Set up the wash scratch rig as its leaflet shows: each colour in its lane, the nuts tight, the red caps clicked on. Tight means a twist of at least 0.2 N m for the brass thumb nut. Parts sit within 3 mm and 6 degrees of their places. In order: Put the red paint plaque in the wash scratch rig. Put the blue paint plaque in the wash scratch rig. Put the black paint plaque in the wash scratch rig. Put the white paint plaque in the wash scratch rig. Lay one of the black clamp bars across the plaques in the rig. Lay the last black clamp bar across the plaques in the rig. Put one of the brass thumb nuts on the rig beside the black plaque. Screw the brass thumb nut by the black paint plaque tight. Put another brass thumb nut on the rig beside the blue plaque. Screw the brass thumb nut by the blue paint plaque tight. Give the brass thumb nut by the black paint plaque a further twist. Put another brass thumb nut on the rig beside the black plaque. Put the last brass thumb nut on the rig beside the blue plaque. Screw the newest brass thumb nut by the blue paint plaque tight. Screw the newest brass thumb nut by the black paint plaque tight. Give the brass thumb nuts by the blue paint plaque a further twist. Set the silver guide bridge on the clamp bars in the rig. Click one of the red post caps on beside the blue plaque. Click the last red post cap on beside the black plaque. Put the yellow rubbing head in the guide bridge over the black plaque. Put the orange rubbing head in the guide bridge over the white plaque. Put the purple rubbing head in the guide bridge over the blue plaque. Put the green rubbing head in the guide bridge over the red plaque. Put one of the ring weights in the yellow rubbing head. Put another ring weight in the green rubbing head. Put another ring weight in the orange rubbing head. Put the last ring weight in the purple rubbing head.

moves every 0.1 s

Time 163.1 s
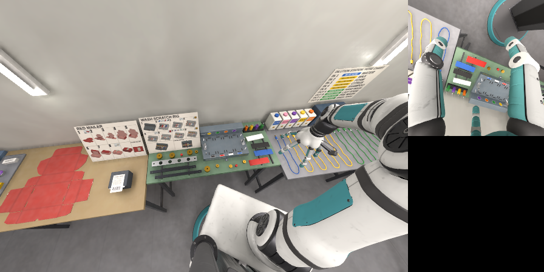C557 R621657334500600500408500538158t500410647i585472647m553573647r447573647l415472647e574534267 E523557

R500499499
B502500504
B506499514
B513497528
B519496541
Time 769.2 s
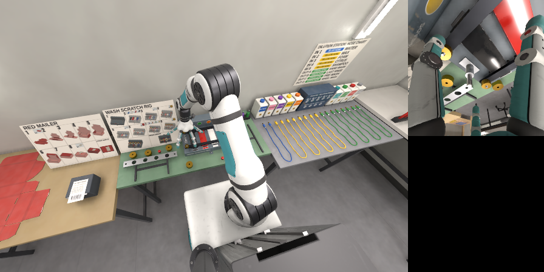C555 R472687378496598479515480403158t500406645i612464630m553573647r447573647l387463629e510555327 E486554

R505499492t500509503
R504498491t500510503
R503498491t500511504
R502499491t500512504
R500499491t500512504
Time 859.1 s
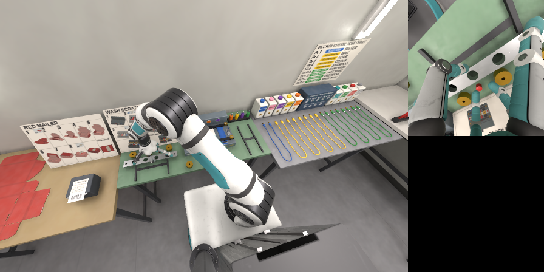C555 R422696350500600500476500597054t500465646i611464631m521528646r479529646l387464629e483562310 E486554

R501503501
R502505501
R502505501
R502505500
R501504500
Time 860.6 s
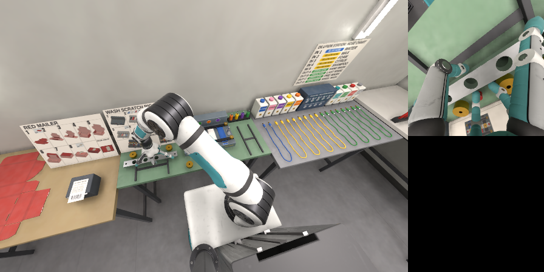C555 R422704351500600500476500597054t500465646i611464631m521528646r479529646l387464629e480567313 E486554

R502500499
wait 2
Rt500501500i502499498m499499500r501499500
Rt500504500m497496500r503496500
hold
Rt500504500m497496500r503496500
Rt500499500m497496500r503496500
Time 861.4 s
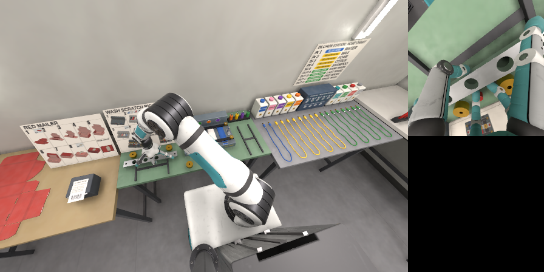C555 R422705351500600500476500597047t500468646i611464631m518525646r482525646l387464629e480567313 E486554

R501499500m497496500r503496500
Rm497496500r503496500
Rm497496500r503496500
Rm497496500r503496500
Rm500500499r501498500
Rt500512496i500500499m494491495r506491495l503501503
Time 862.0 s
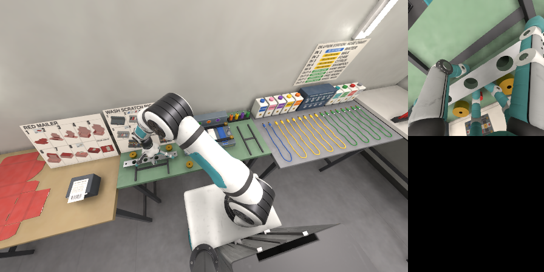C555 R422705352500600500476500597040t500466646i611464631m515520647r486520647l387464629e480567313 E486554

Rt500524489i497501502m488483489r512483489l506501505
Rt500531483i495502505m484477484r516478483
Ri494502505m486478485r513478485l506502505
Rt500530482i496501503m489477485l506502505
Rt500530483i496501503r508477487l506502505
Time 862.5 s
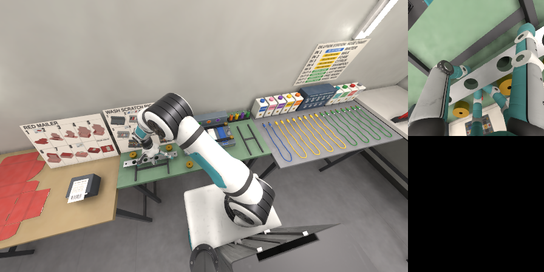C555 R422705352500600500476500597032t500469646i604466637m509519645r491519645l394466635e480567313 E486554

Ri496501503m491477486l506502504
Ri496502503m492476486l506502504
Ri497501502r507476486l506502504
Rl506503504
R501497500m493475486l506503504
Ri497502502r506476486
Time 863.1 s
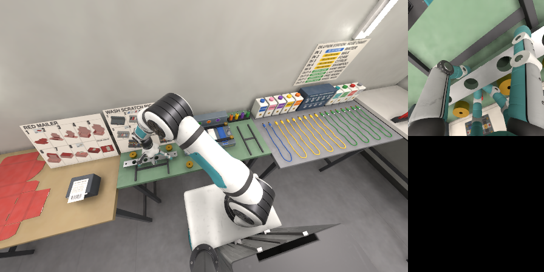C555 R422705352500600500476500597033t500469646i600466639m510519645r491519645l402467641e480567313 E486554

hold
hold
R501496499t500530482i497503502m494475485r505475486l503502502
R501495499
R502493499t500531482i496503503m495475486r504475487
R502490499
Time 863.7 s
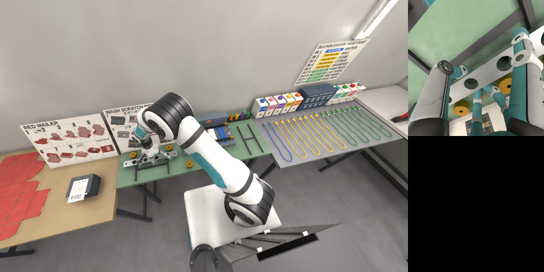C555 R422704351501600500476500597033t500469646i598467641m510519645r491519645l404467642e481567312 E486554

R502488499
R501487499
R501489500i499502501m496474486r503475487
R501491500
R502493500m497474486r502475487
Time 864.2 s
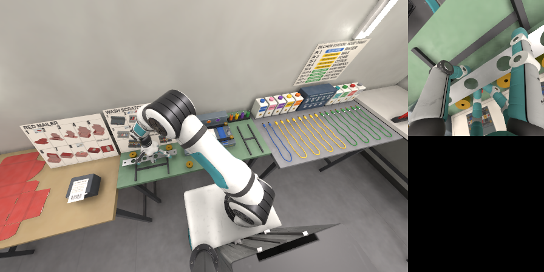C555 R422699352501600500476500597033t500469646i597467641m510519645r491519645l404467642e482564311 E486554

R501494499
R501496499
Rm498474487r501475488
hold
Rr500475488
hold
hold
Rm499474487r499474488
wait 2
R502491499t500530482m500474487r498474488
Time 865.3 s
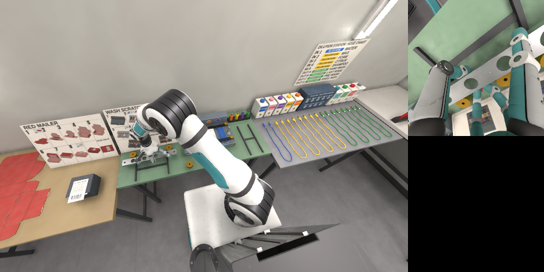C555 R422698352501600500476500597033t500469646i597467641m510519646r490519645l404467642e483563311 E486554

R503483499500501501500
R502473501500501502500
R503468502500500502500m501474487r497474488
R504462503
R508461504500500501500
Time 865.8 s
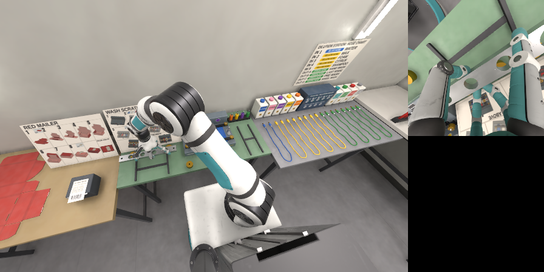C555 R423685352499600501476499597033t500469646i597467641m511518646r490518645l404466642e489556308 E486554

R519470508m502474488r496474489
R530482513500500501500
R536491516
R538495516
R538498515m503473487r495474488
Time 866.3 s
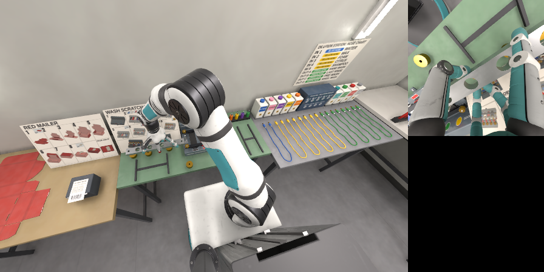C555 R438676360498600501476499597033t500469646i597467641m511518646r490518646l404466642e499548308 E486554

R537498515
R537498515
R536497516
R536497516m504473488r494474489
R537497515
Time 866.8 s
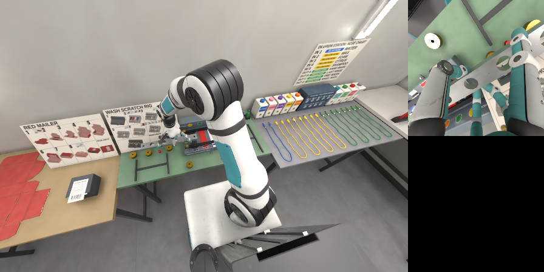C555 R457676369498600501476499597033t500469646i597466641m511518646r489518645l405466642e508545311 E486554

R537498515
R537499516
R537498516
R537498515t500531481m505473488r493474489
R535497514
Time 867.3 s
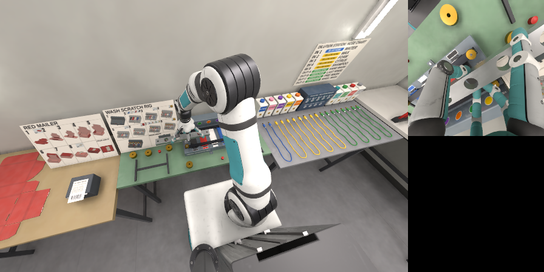C555 R475677377498600501476499597033t500469646i597466641m511518646r489518646l405466642e516544313 E486554

R534496514
R535496516
R537497517m506473488r492474489
R537498516
R537498514
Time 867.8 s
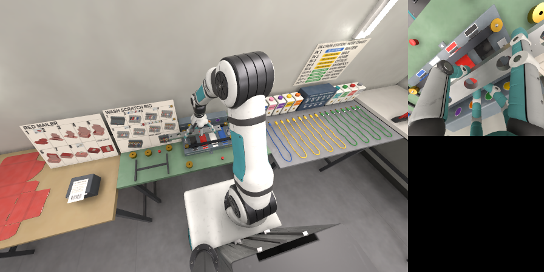C555 R496676387498600501476499597033t500469646i597466641m512518646r489518646l405466642e523543317 E486554

R537498513
R536499512
R531501510
R524503507
R515504503
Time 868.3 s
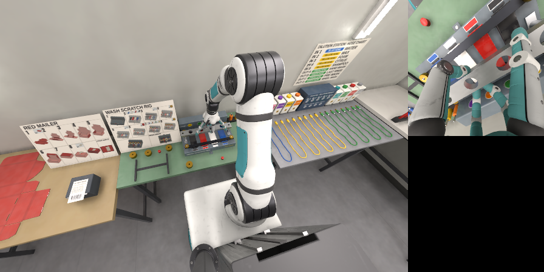C555 R512678393498600501476499597033t500469646i597466641m512518646r489518646l405466642e530544320 E486554

R507505500
hold
hold
hold
R501498499
hold
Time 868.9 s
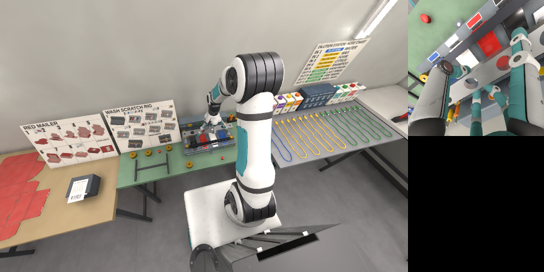C555 R514680393498600501476499597033t500469646i597466641m512518646r489518646l405466642e530545321 E486554

R501499499
hold
hold
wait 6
R500498500501500501500
R500498501
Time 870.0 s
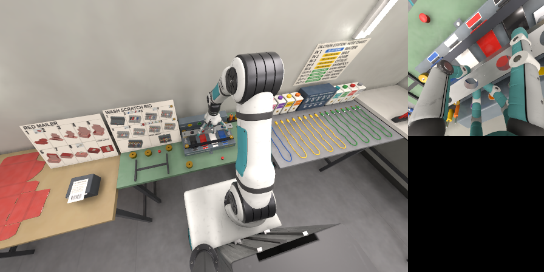C555 R514680393498600502477498597033t500469646i597466641m512518646r489518646l405466642e530545321 E486554

R500498501501500500500
R500498501501499500500
R500498500501499501500m506473488r491474490
hold
hold
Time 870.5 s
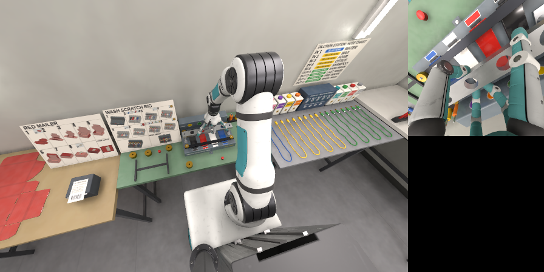C555 R514680394498600503476496597034t500469646i597466641m512518646r488518646l405466642e530545321 E486554

hold
hold
Rr494474489
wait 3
R501499499
R501500499
R501500499
R501499499501501500500
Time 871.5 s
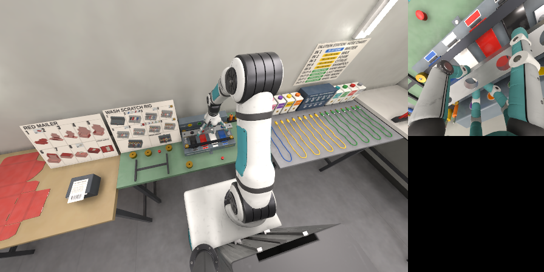C555 R514681394498600503476496597034t500469646i597466641m512518646r487518646l405466642e530545322 E486554

R501499499
R500499499500500501500
R500500500
hold
R501500499
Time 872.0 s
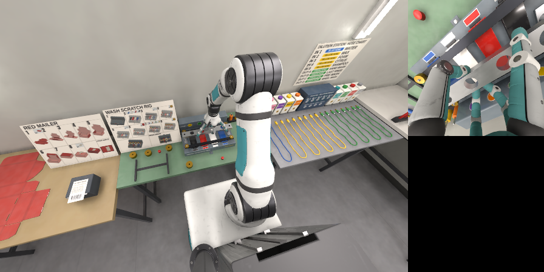C555 R513682394497600504476496597034t500469646i597466641m512518646r487518646l405466642e530546322 E486554

R502500499
hold
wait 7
R501499499
R501500499
R502501499
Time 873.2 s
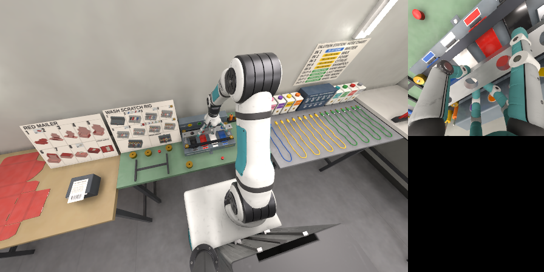C555 R514683394497600504476496597034t500469646i597466641m512518646r487518646l405466642e530546323 E486554

R502502500
R501502500
R501502499
R501502499
R500502499
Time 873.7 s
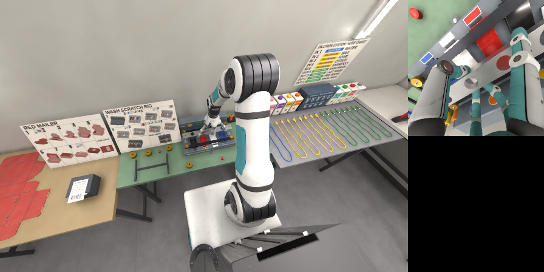C555 R514685394497600504476496597034t500469646i597466641m513518646r487518646l405466642e529547324 E486554

R500502499
R501501499
R501501499
R501501499
hold
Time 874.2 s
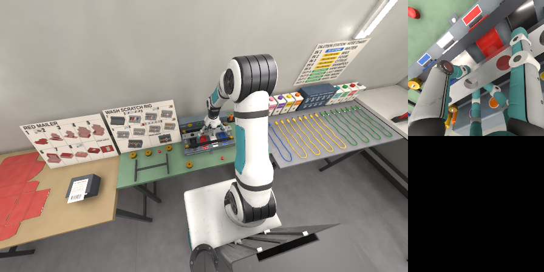C555 R514687394497600504476496597034t500469646i597466641m513518646r487518646l405466642e529548325 E486554

R501499499
R501500499
R501500499500500500500
hold
R501500499
R501498499m506474488r494474488
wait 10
R501499500t500522489i499502501m499484493r501484493l501502501
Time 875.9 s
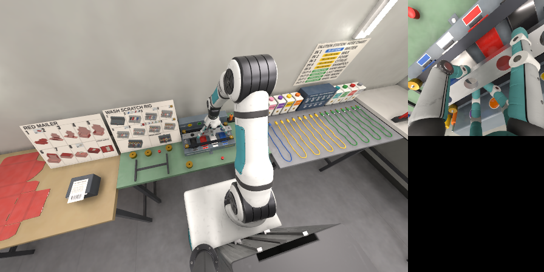C555 R514687394497600504476496597034t500469646i597466641m513518646r487518646l405466642e529548325 E486554

Rt500505498i500501500m501496499r499496499l500501500
Rt500499500i500501500m501500500r499500500l501500500
Ri500501500m501500500r499500500l501500500
Rt500499500i500501500m501500500r498500500l500501500
Ri500500501m501500500l500501501
Rt500497499m503502499r497502499l501501501
Rt500494500i505500497m507507499r494507499l494500497
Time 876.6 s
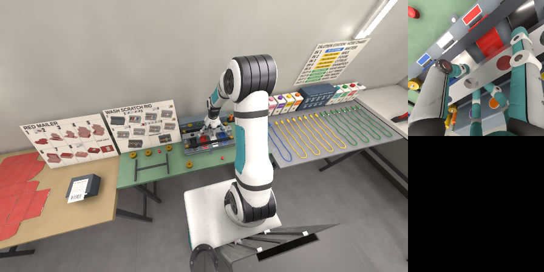C555 R514687394497600504476496597039t500466646i597466641m513520647r486520647l405466642e529548326 E486554

Rt500493500i510499493m510510499r491510499l492501495
Rt500496501i511500492m506507500r494507500l484499489
Rt500500501i513498490l485499489
Rt500502501i508498493r500500501l485497487
Rt500503500l495498495
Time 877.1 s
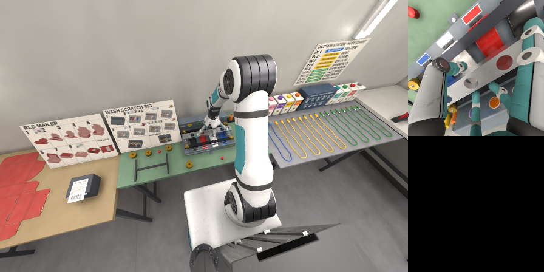C555 R514687394497600504476496597058t500461647i611464631m521529646r479529646l388465630e529548326 E486554

Rt500503500
Rt500503500l502499501
R501497499l501500501
R500489499499500499500
R502483496498500498500
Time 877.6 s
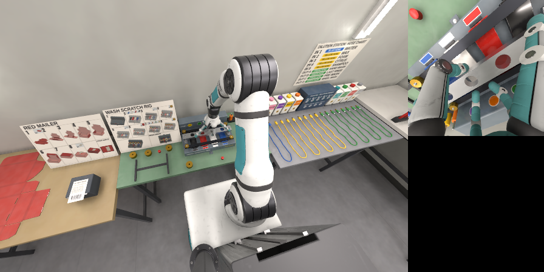C555 R513684394498600503476497597055t500464647i613463629m521529646r479528647l387463629e529548325 E486554

R507483486498500498500
R513488474
R518494465
R521500459499499500500
R521503457
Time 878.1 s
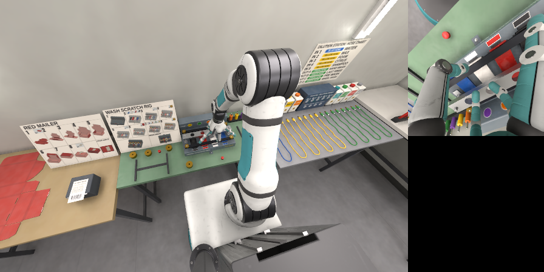C555 R522681378500600501475499597055t500465647i613463629m521529646r479528647l387463629e533540314 E486554

R520505458
R520506458
R519510461
R515520467
R510529474
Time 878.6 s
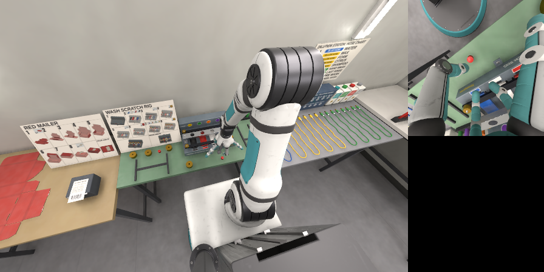C555 R530687359500600501475499597055t500465647i613463629m521529646r479528647l387464629e536537307 E486554

R506530483
R504526490
R503519494
R502512495
R501505497
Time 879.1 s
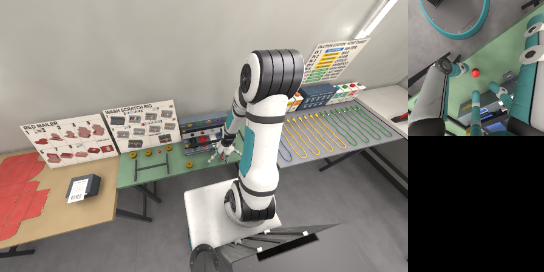C555 R532700353500600500475500597055t500465647i613463629m521529646r479528647l387464629e536542317 E486554

hold
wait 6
R501500499t500502500m499500501r502498500
R501502499500501500500t500506500m497497501r504495500
R501505498t500509500m495494501r506493500
R501506498t500511500m494491500r506491500
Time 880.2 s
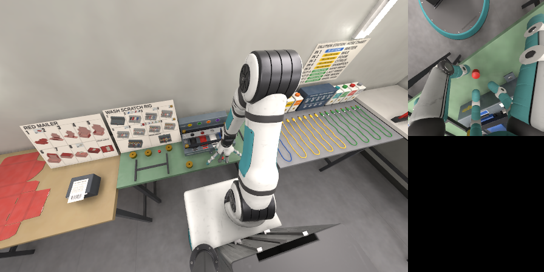C555 R532700353500600500476500597049t500468647i613463629m520528647r481526647l387464629e536543318 E486554

R501505498t500505500m496495500r503495500
R501504499t500505500m496495500r503496500
R501505499t500503499m498497499r502498499
R501505499t500508497i497501503m496494497r505494497l502500502
R501505500t500501499i501500500m499498499r501499499l500499500
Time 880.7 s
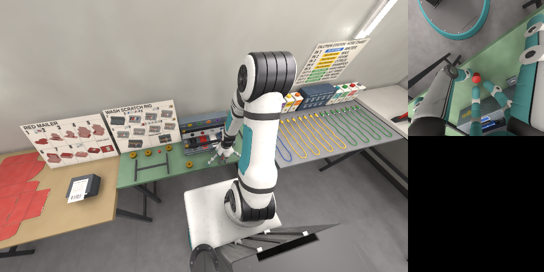C555 R533704353500600500476500597028t500479646i612463629m514519646r487518646l387464629e536544321 E486554

R501504500t500499501l500500499
R501504499i501500499r498502501
R500503499m500500501l499500499
R500502500l496499496
R501501500i503499497l496499496
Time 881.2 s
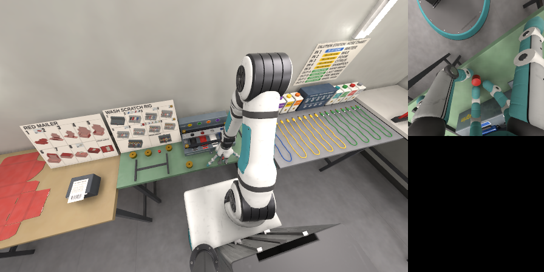C555 R532706353500600500476500597028t500478647i611464631m513518646r487518646l390464632e535546324 E486554

R501501499
hold
Ri502499498
R500501499
hold
R501499499
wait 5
R500500500t500502500m499498500r501500501l498499498
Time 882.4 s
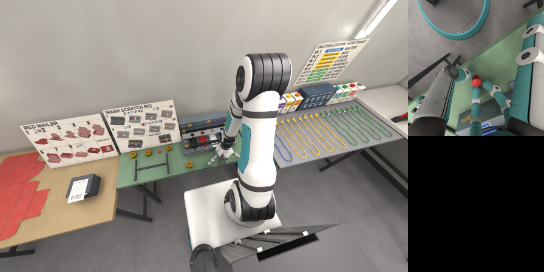C555 R533707353500600500476500597028t500478647i613463629m513518647r487518646l390464631e535546324 E486554

Rt500505500m497496500r502497501
Rt500505500m497496500r503497500
Rt500505500m497496500r503495500
Rt500505500m497495500r504495500
Rt500505500m497496500
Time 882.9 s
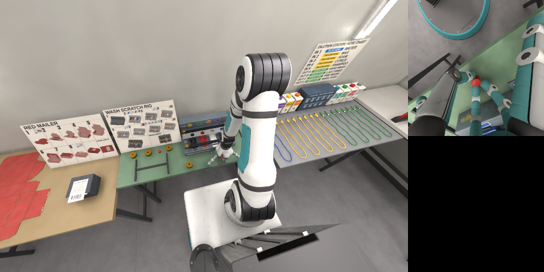C555 R532707353500600500476500597017t500484647i613463629m510513647r490513647l389464631e535546324 E486554

Rt500501500m500499500r504495500
Rt500506496i499500501m497495496r503495496
Rt500512492i496501503m494491493r506492493l501501501
Rt500517489i493502506m491488491r508489491l505502504
Rt500516491m492489493l507502506
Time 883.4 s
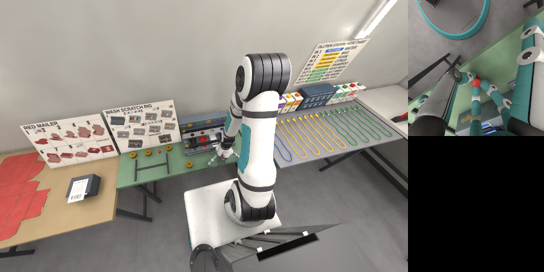C555 R532707353500600500476500597013t500486646i608464633m508512646r492512646l394466635e535546324 E486554

Ri494502505l506502505
Ri494502505r507489493l504501503
Ri494502505
R501498500i494502504
R500492499
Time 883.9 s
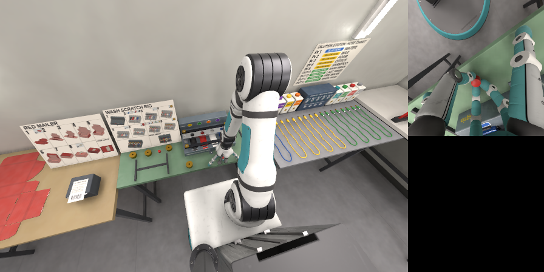C555 R532707353500600500476500597013t500486646i601467639m508512646r492512646l399467639e535546324 E486554

R500485498
R501476499i496502502l501500501
R502470501i495502503r506489493
R503465506i494502503
R505464511i495502503
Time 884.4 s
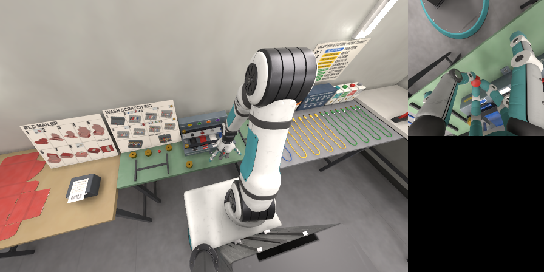C555 R533691355500600501476499597013t500486646i593470643m508512646r491512646l401468641e537538311 E486554

R507464515
R508466519i496501502
R507471525
R507478530
R508486535
